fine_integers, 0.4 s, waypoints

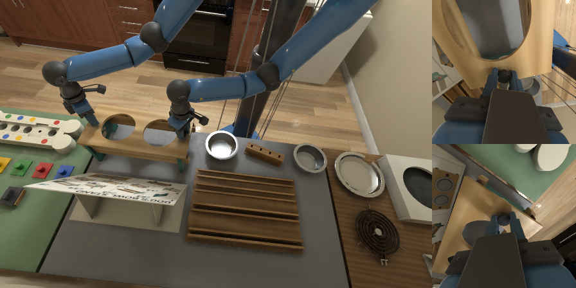R 592 -511 173, 0 1 -100, -45 -89 0, 26. L 477 -165 170, 1 0 -100, -99 14 -1, 27. Base. Camera 843 95 833, -49 -16 -86, -43 90 8
59184,-51105,17261,-30526,7190,76,2623,47677,-16479,17001,-20571,23687,-58,2719,0,0,0

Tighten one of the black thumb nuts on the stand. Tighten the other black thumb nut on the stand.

59430,-51138,17010,-25847,17812,-17,25,47686,-16544,16847,-14861,27645,-37,22,8,-4,-4
